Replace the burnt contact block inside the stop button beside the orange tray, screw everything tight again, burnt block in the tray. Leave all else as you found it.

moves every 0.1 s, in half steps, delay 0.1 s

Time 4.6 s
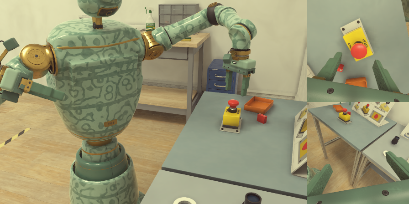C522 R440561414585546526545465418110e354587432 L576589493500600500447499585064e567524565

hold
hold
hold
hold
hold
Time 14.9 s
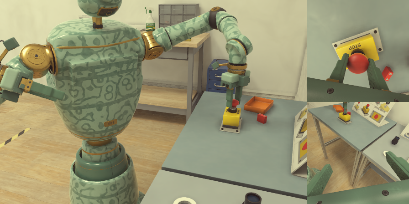C522 R440561414585546526545465418110e354587432 L574602493500600499576501564037e569529564

L500498500500402500500
L499498502500398500500
L499498502500398500500
L500498500500398500500
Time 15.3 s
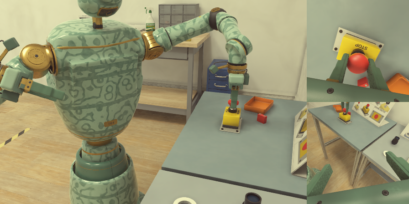C522 R440561414585546526545465418110e354587432 L574602493500600499512501599037e569530564

L500498500500396500500e504510502
L500498500499398502500
L500498500499398502500
L500498500500396500500
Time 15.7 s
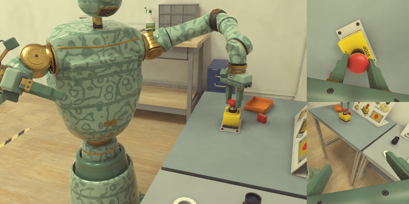C522 R440561414585546526545465418110e354587432 L574602493500600499439501579037e569531564

L500498500500398500500
L500498500500400500500e503508504
L499498502500398500500
L499498502500396500500
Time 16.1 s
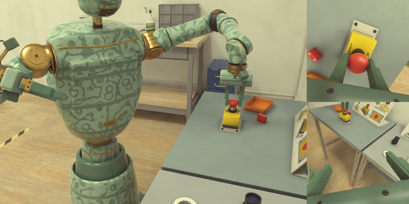C522 R440561414585546526545465418110e354587432 L574602493500600499401500513037e570532564

L500498500500398500500
L500498500500398500500e504512502
L500498500500398500500
L500498500500398500500
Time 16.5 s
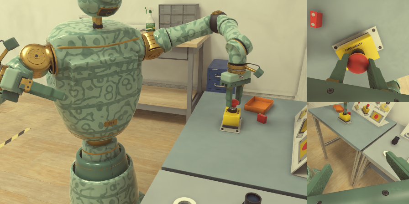C522 R440561414585546526545465418110e354587432 L574602493500600499421500439037e570533565

L500498500500396500500
L500498500500396500500
L500498500500398500500e504512502
L500498500500398500500
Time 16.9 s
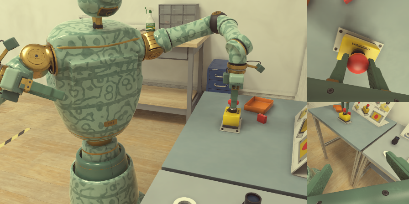C522 R440561414585546526545465418110e354587432 L574602493500600499488499401037e570533565

L500498500499398502500
L500498500500398500500
L500498500500398500500
L500498500500398500500e503510504
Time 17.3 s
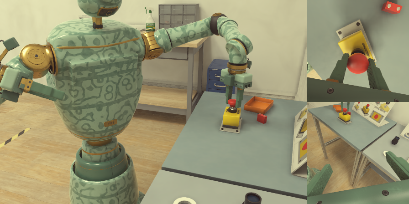C522 R440561414585546526545465418110e354587432 L574602493500600499562499421037e571535565

L500498500500398500500
L500498500500398500500
L500498500500398500500
L500498500500406500511
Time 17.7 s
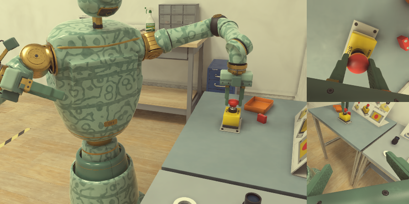C522 R440561414585546526545465418110e354587432 L574602493500600499599500488037e571537565

L500498500500442500500
L500498500500480500500
hold
hold
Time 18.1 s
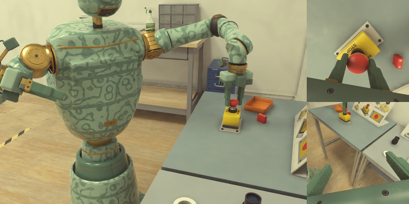C522 R440561414585546526545465418110e354587432 L574601493500600499597500524049e571537565

hold
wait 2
L499500502498544499500e502508501
L499500502498588499500
L499500502500600500500
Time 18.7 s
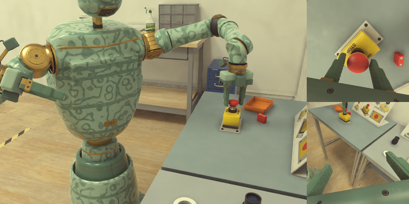C522 R440561414585546526545465418110e354587432 L574601493500600499600500510048e571537566

L500498500500602500500
L500498500500602500500e499496497
L499498502500600500500
L499500502500602500500
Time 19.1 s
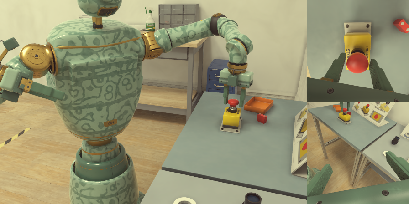C522 R440561414585546526545465418110e354587432 L574601493500600499578500437048e571536565

L499500502500602500500
L500498500498602499500e499498502
L500498500498604499500
L499500502501602498500
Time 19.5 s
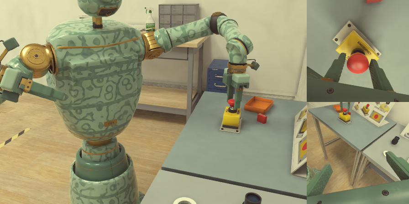C522 R440561414585546526545465418110e354587432 L574601493500600499511499401048e570534565

L499498502501602498500e499496497
L500498500500602500500
L500500500499602502500
L500500500500602500500
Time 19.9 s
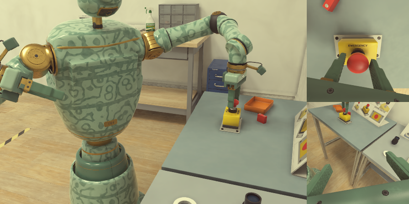C522 R440561414585546526545465418110e354587432 L574601493500600499437500422048e570533565

L499498502498600499500e499498502
L499498502500602500500
L499500502500602500500
L500498500500602500500e500500500
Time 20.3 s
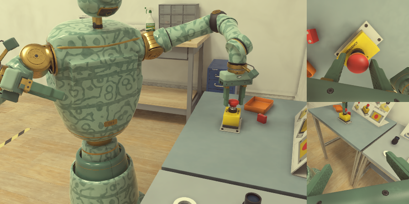C522 R440561414585546526545465418110e354587432 L574601493500600499401500490048e570532564

L500498500500602500500
L500500500500602500500
L500498500500602500500
L499498502500602500500
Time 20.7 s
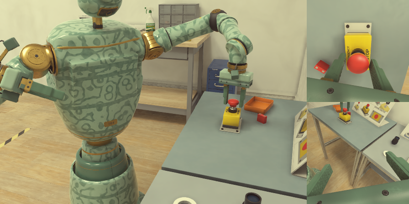C522 R440561414585546526545465418110e354587432 L574602493500600499422501563048e569531564

L499500502500602500500e500500504
L499500502500602500500
L500500500500602500500
L500498500500602500500
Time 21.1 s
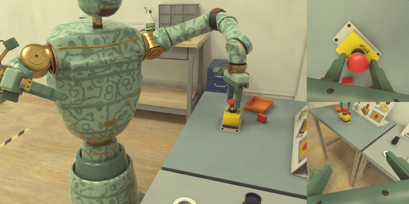C522 R440561414585546526545465418110e354587432 L574602493500600499490501599048e569530564

L499498502500602500500e500500500
L499500502500602500500
L499500502500596500500
L500498500500558500500
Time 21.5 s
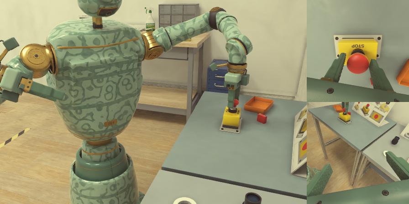C522 R440561414585546526545465418110e354587432 L574602493500600499563501578048e569529564

hold
L500498500500502500500
L499498502500500500477
hold
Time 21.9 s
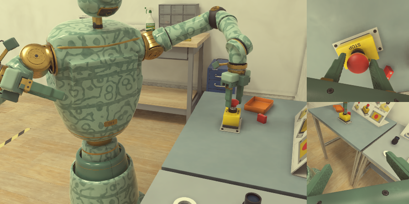C522 R440561414585546526545465418110e354587432 L574601493500600499581501559048e568528564

hold
hold
L500500500500492500500
L500500500500456500500e504510502
